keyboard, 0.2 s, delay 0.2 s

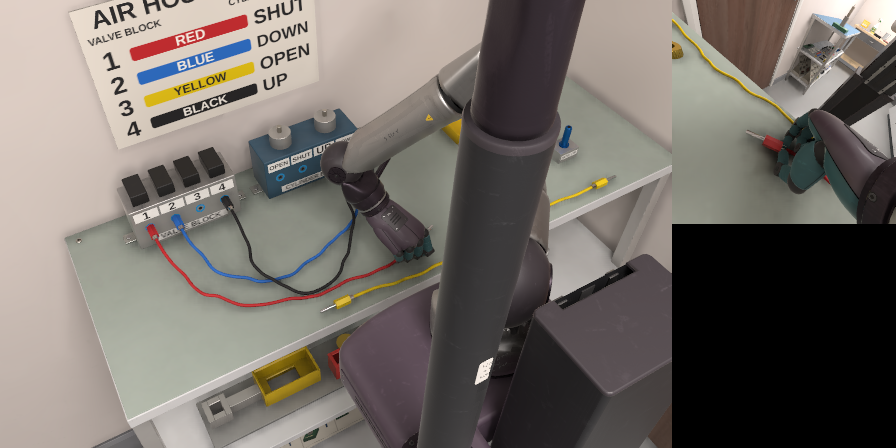R 115 966 809, 17 97 17, 73 0 -68, 0, tips 18 36 105, 19 55 107, 7 44 65, -10 41 58, -21 40 53. Base. Camera 964, -2 74 67, 100 3 0

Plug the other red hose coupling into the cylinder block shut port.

> a18 r11 w9 q8 j1 thumb 0 -2 1 index 0 1 1 ring 0 1 0 little 0 1 -1
